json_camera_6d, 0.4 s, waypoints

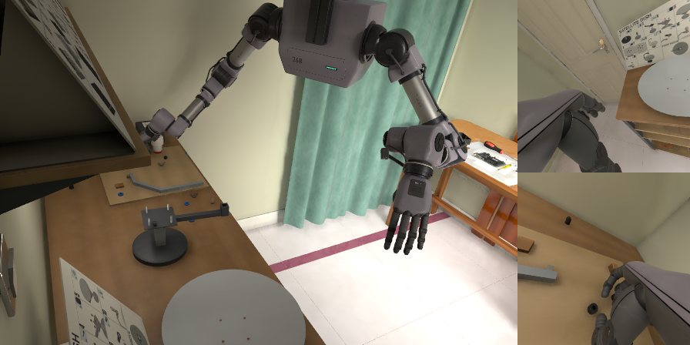R -505 -49 1643, -9 86 50, -100 -10 0, 14, tips 16 26 108, 23 67 110, 5 44 74, -11 40 66, -27 38 59. L 319 139 919, -8 86 50, 35 -45 83, 96, tips 15 12 123, 26 -105 124, 5 -106 125, -16 -106 122, -40 -102 103. Base. Camera 857, 9 -86 -50
{"right": {"position": [-0.505, -0.049, 1.643], "rotation": [-0.048, 0.499, -0.865, -0.995, -0.100, -0.002], "gripper": 0.014, "thumb": [0.016, 0.026, 0.108], "index": [0.023, 0.067, 0.110], "middle": [0.005, 0.044, 0.074], "ring": [-0.011, 0.040, 0.066], "little": [-0.027, 0.038, 0.059]}, "left": {"position": [0.319, 0.139, 0.919], "rotation": [-0.934, -0.243, 0.260, 0.346, -0.446, 0.825], "gripper": 0.096, "thumb": [0.015, 0.012, 0.123], "index": [0.026, -0.105, 0.124], "middle": [0.005, -0.106, 0.125], "ring": [-0.016, -0.106, 0.122], "little": [-0.040, -0.102, 0.103]}, "base": [0.000, 0.000, 0.000]}

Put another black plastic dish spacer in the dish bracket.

{"right": {"position": [-0.504, -0.025, 1.649], "rotation": [-0.048, 0.499, -0.865, -0.995, -0.099, -0.003], "gripper": 0.014, "thumb": [0.016, 0.027, 0.108], "index": [0.023, 0.067, 0.109], "middle": [0.005, 0.044, 0.073], "ring": [-0.011, 0.040, 0.065], "little": [-0.027, 0.038, 0.059]}, "left": {"position": [0.320, 0.139, 0.918], "rotation": [-0.934, -0.243, 0.261, 0.346, -0.446, 0.825], "gripper": 0.096, "thumb": [0.015, 0.012, 0.123], "index": [0.026, -0.105, 0.124], "middle": [0.005, -0.106, 0.125], "ring": [-0.016, -0.106, 0.122], "little": [-0.040, -0.102, 0.103]}, "base": [0.000, 0.000, 0.000]}
